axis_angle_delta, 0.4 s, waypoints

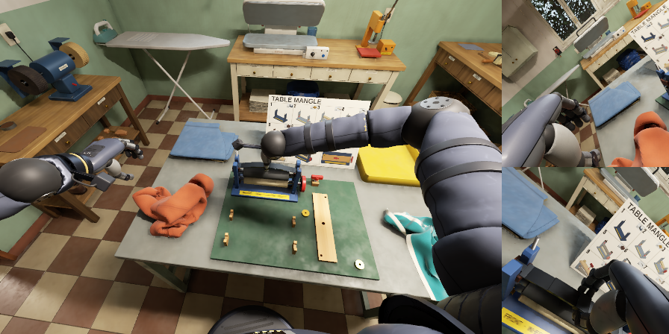R 597 -159 160, 0 -1 -100, 96 -29 0, 24, tips 15 27 125, 23 66 125, 6 66 125, -10 43 56, -22 41 51. L 535 235 303, 33 -11 -94, -89 31 -35, 44, tips 15 -17 125, 21 -77 126, 4 -76 125, -12 -77 122, -27 -79 109. Base. Camera 126 -14 709, 65 -12 -75, -18 -98 0

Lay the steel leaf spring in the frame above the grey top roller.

right position: 0.0 0.0 -0.2; rotation: -0.04 0.95 0.31 0.1; gripper: 4.3; thumb: 0.0 -1.0 0.0; index: 0.0 1.0 0.0; middle: 0.0 1.0 0.0; ring: 0.0 -0.2 0.4; little: 0.0 0.0 0.3
left position: 0.1 0.0 0.0; thumb: 0.0 0.0 0.0; index: 0.0 0.0 0.0; middle: 0.0 0.0 0.0; ring: 0.0 -0.1 0.0; little: 0.0 0.0 0.0
base: 0.0 0.0 0.0
